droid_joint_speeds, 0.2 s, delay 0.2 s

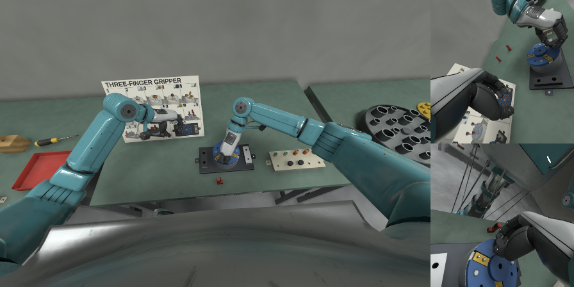R joints 54 23 -72 79 93 -86 -93, 364 -82 100, 0 -1 -100, -78 62 0, 14, tips 14 34 124, 24 63 124, 6 62 124. L joints 31 29 -31 104 49 -75 -12, 466 138 171, 0 0 -100, -64 76 0, 30, tips 15 -24 124, 24 -70 125, 6 -69 125. Torso joints 458. Base. Camera 97 -6 651, 53 -4 -85, -8 -100 0

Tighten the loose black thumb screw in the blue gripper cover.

[-0.46, 0.48, 0.16, 0.90, -1.17, 1.00, 2.38, 1.00, 0.003, 0.008, -0.006, -0.001, -0.005, -0.001, 0.000, -0.007, 0.003, 0.00, 0.00, 0.00, 0.00, 0.01, 0.01, -0.01, 0.68, 0.000, 0.000, 0.000, 0.000, 0.000, 0.000, 0.000, 0.000, 0.000, 0.001, 0.000, 0.000, 0.00]
